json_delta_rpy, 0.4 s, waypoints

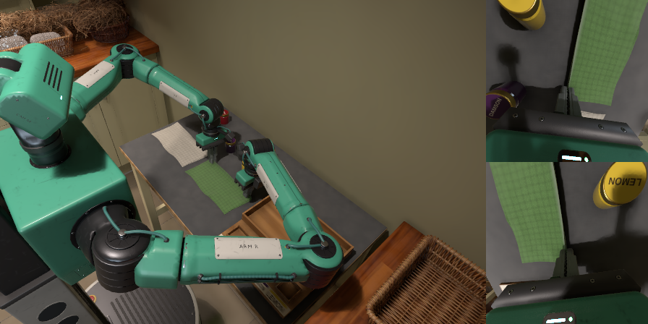R 522 -125 18, -9 10 -99, 100 -1 -10, 2. L 530 86 19, -9 -10 -99, -100 2 9, 2. Base. Camera 40 -624 863, 48 52 -71, 76 -65 3

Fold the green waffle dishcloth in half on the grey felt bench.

{"right": {"position": {"x": 0.9, "y": -0.1, "z": -0.8}, "rotation": {"roll": 0.0, "pitch": 0.1, "yaw": 0.0}, "grip": 0.20}, "left": {"position": {"x": 0.0, "y": 0.3, "z": 0.2}, "rotation": {"roll": 0.0, "pitch": 0.1, "yaw": 0.0}, "grip": 0.20}}
